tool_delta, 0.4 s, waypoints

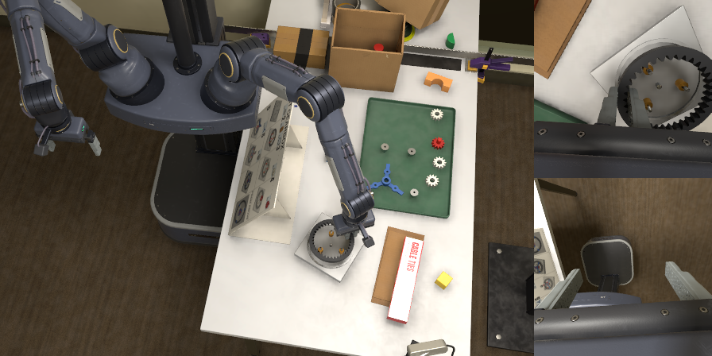R -537 1353 766, 0 100 0, -99 0 13, 110. L 179 1719 667, 0 100 0, -96 0 -28, 13. Base. Camera 1792, -3 90 44, 100 4 0

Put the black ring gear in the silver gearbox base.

R500500500500500500500 L500500507499500500487 B500500500
